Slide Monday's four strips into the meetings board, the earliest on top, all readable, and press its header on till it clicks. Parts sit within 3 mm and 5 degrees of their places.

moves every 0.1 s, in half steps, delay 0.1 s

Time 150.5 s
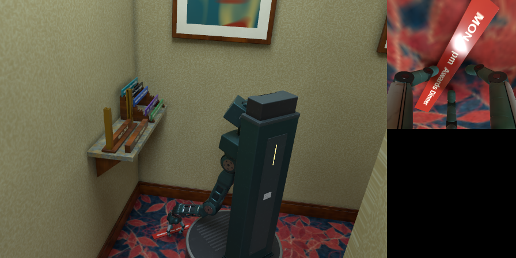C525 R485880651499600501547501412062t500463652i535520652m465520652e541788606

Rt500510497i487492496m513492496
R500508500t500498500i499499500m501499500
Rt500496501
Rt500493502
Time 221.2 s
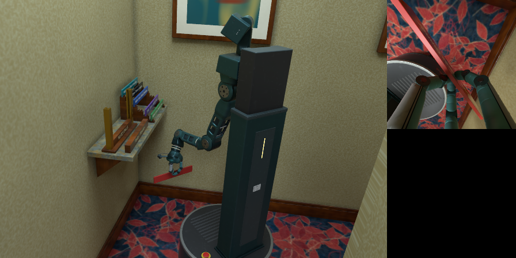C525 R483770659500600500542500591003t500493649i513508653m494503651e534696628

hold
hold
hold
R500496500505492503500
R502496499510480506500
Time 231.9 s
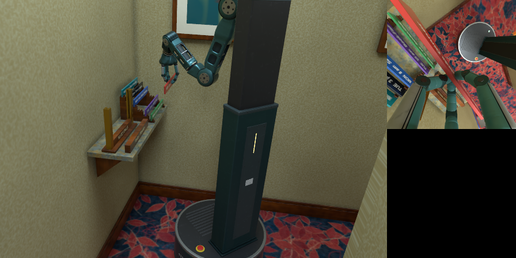C525 R469627670508600497535494407002t500494649i513508653m494503651e519607634

hold
hold
hold
hold
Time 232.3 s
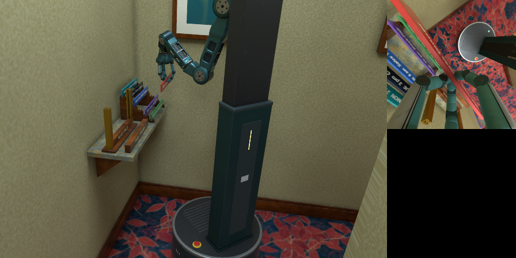C525 R468626672508600497535494407002t500494649i513508653m494503651e518607636

hold
hold
hold
hold
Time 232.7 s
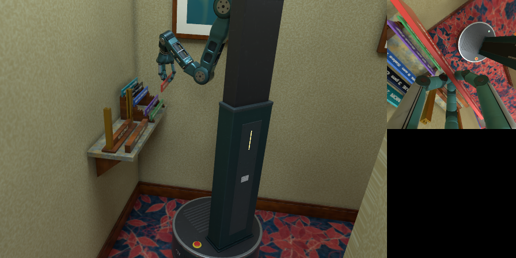C525 R467627673508600497535494407002t500494649i513508653m494503651e518607636

hold
hold
R483494484
R465488462
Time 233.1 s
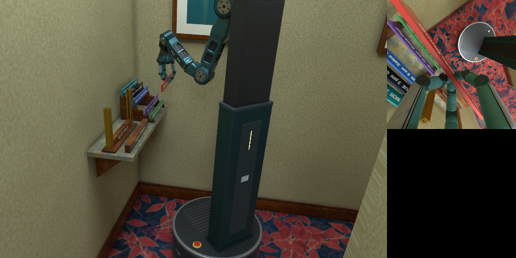C525 R468626672508600497535494407002t500494649i513508653m494503651e518607636

R447482434
R440480417
R435476412
R434474416
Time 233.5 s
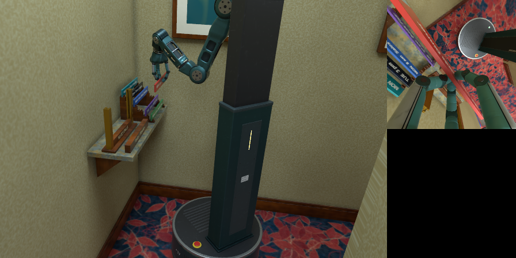C525 R457623658508600497535495407002t500494649i513508653m494503651e509604632

R425480423
R418488425
R416494425
R416498427
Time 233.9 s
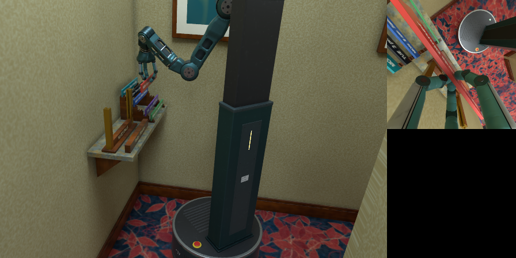C525 R441619642508600497535495407002t500494649i513508653m494503651e496598626

R413500430
R411502433
R417508438
R428512441
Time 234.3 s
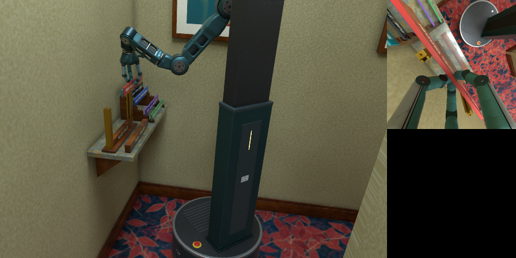C525 R424620628508600497535494407002t500494649i513508653m494503651e483588619

R446512446
R466512449
R482514455
R491512461
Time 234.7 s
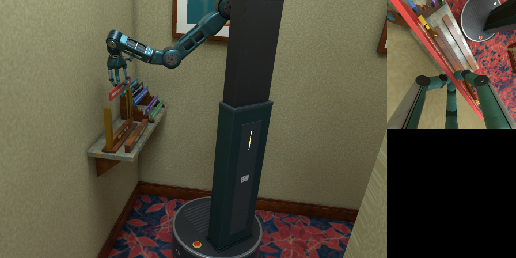C525 R414623617508600497535494407002t500494649i513508653m494503651e478581614

R496506476
hold
hold
hold
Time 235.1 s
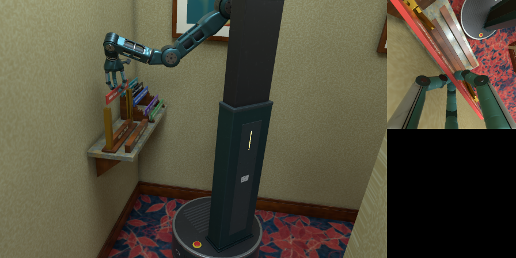C525 R413624613508600497535494407002t500494649i513508653m494503651e477581612

hold
hold
R502500501
R505500503
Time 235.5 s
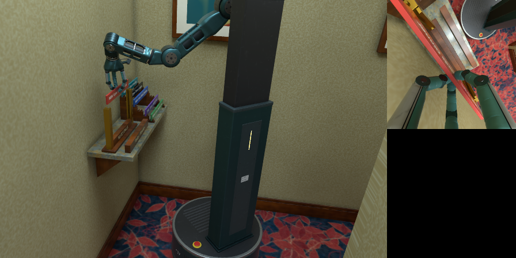C525 R413624613508600497535494407002t500494649i513508653m494503651e477581612

hold
hold
R501498502
hold
hold
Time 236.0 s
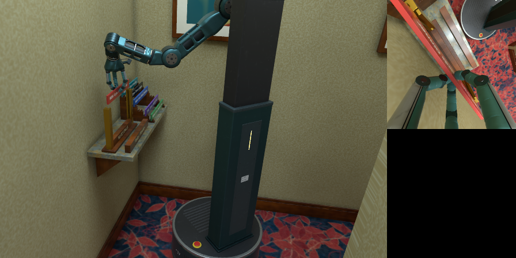C525 R413624613508600497535494407002t500494649i513508653m495503651e478581613

R500504500
R500510500e500512500
R500512500e500516500
hold
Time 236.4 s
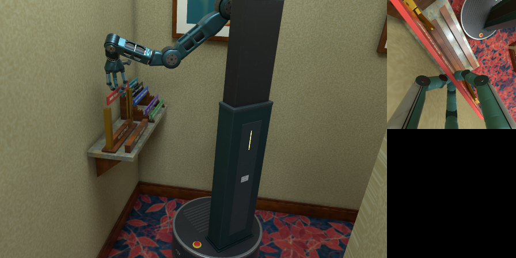C525 R413626613508600497535494407002t500494649i513508653m495503651e478583613

hold
hold
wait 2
R502500501502500499500
hold
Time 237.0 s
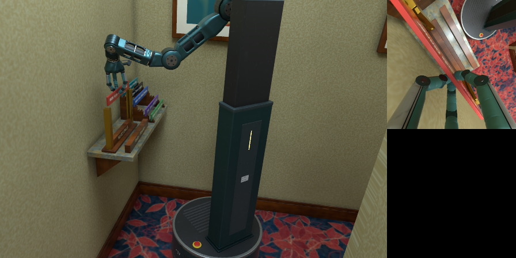C525 R413626613508600497535494407002t500494649i513508653m495503651e478584612

hold
hold
R500500500
R500504500
R500506500e500508500
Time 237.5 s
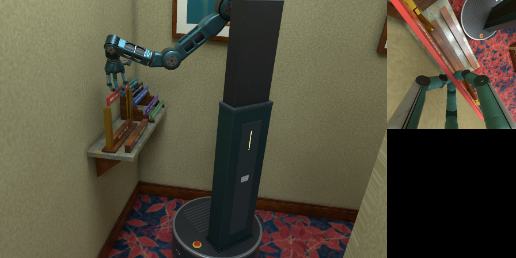C525 R413626613508600498535495407002t500494649i513508653m495503651e478584612

hold
hold
R500498500
hold
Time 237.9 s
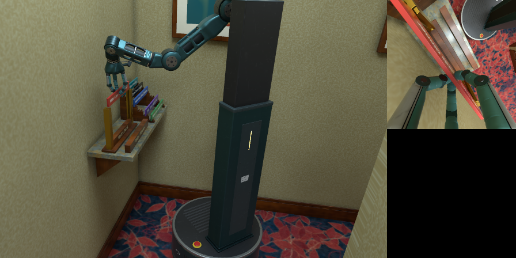C525 R413627613508600498535495407002t500494649i513508653m495503651e478585612

hold
R500502500
R500510500e500510500
R500524500e500526500
R500534500e500538500
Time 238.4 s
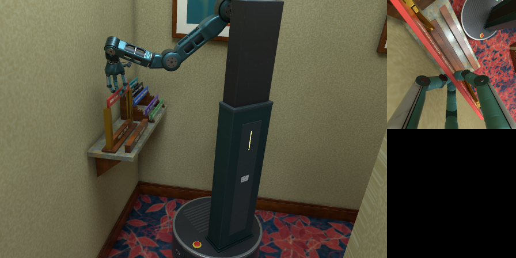C525 R413630613508600498535495407003t500494649i513508653m494503651e478587612

R502534499e500536500
R502520499e502522499
hold
hold
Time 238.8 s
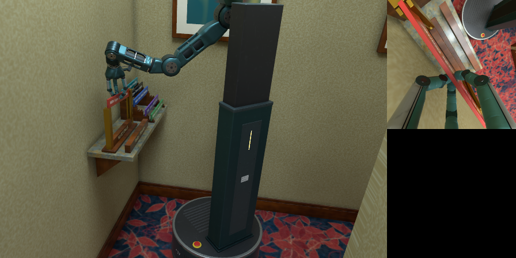C525 R413633614507600497535495407002t500494649i513508653m495503651e477591612

hold
R502502499e504496499
R502486499e502480499
R502466499e502464499
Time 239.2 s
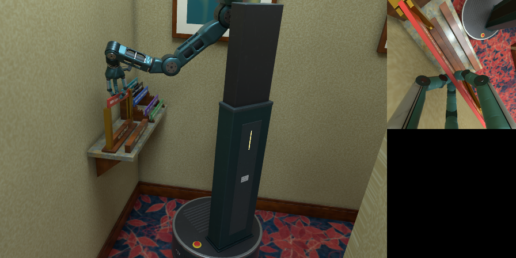C525 R413632614508600497535495407002t500494649i513508653m495503651e478590612

R502450499e499454498
R502448499e499454498
R502456499e500456500
R500472500e502466499
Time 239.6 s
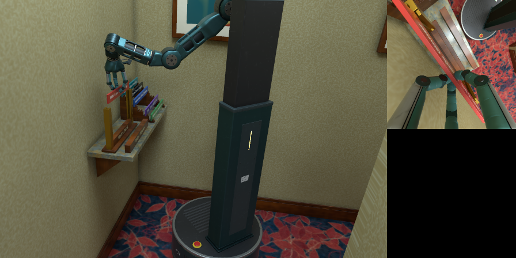C525 R414623613508600498535495407002t500494649i513508653m495503651e478581612

hold
hold
hold
hold
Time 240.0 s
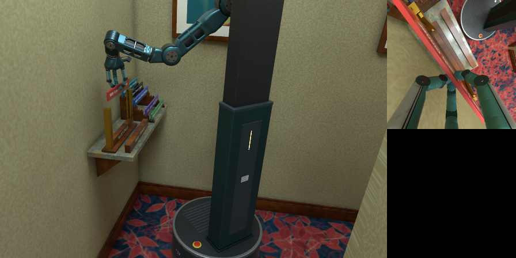C525 R413622613508600498535495407002t500494649i513508653m495503651e478579612

hold
R500498500506502500500
R498498499510502499500
hold
R500498500504500499500
